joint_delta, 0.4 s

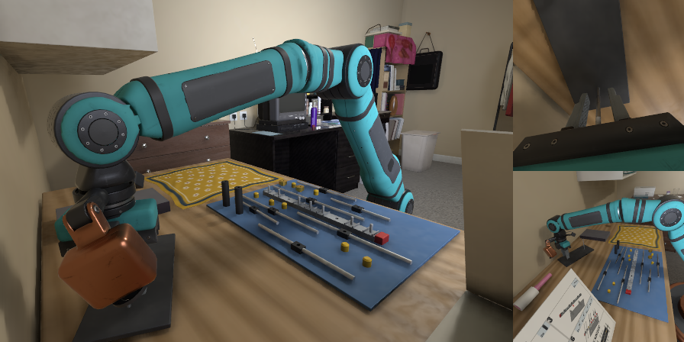R joints 10 35 67 0 77 -63, 976 -154 46, 0 0 -100, -80 60 0, 35. Base. Camera 1112 200 303, -75 -60 -27, -62 79 -3

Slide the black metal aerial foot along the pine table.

R501500503501496499500 B500500500
